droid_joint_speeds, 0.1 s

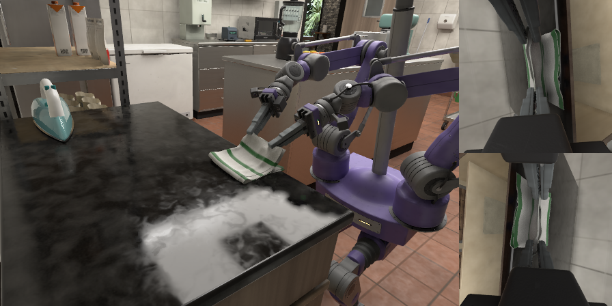R joints 2 -36 82 40 27 -127, 414 -120 857, 79 26 -55, 57 0 82, 9. L joints -39 -27 92 -62 31 -22, 419 -27 854, 87 -17 -47, -47 0 -88, 3. Torso joints 17. Camera 918 451 1140, -55 -73 -42, -81 58 4

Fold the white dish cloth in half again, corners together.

[0.01, 0.22, -0.14, 0.02, 0.01, -0.03, 0.91, 0.11, 0.15, -0.20, 0.09, -0.10, -0.11, 0.95, 0.000]
